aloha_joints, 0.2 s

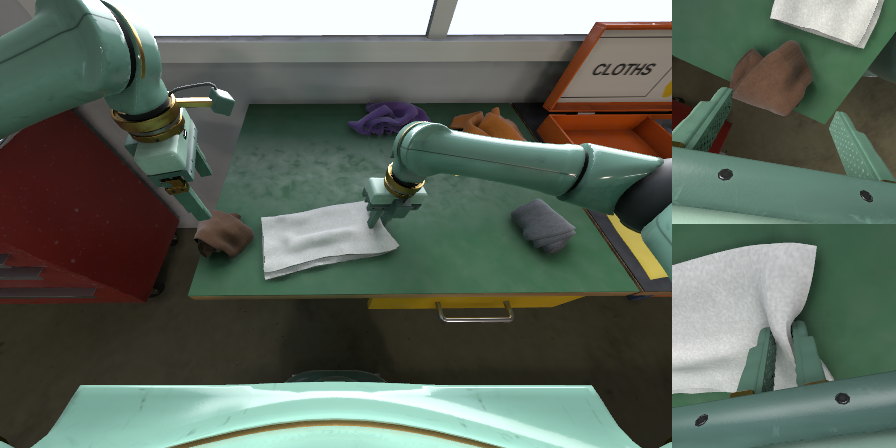R joints 84 34 -89 103 106 -88 83, 472 -93 817, -3 21 -98, 17 -96 -21, 17. L joints 93 53 -73 120 136 -127 36, 439 225 966, 0 0 -100, -97 -25 0, 90. Torso joints 259. Base. Head 0 57. Camera 169 0 1280, 54 0 -84, 0 -100 0
[1.627, 0.917, -1.281, 2.087, 2.376, -2.213, 0.632, 0.82, 1.460, 0.601, -1.555, 1.794, 1.853, -1.534, 1.453, 0.15, 0.259, 0.000, 0.000, 0.000, 0.001, 0.999]

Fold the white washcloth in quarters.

[1.627, 0.917, -1.281, 2.087, 2.377, -2.213, 0.632, 0.82, 1.445, 0.607, -1.543, 1.793, 1.855, -1.513, 1.432, 0.13, 0.259, 0.000, 0.000, 0.000, 0.004, 0.997]
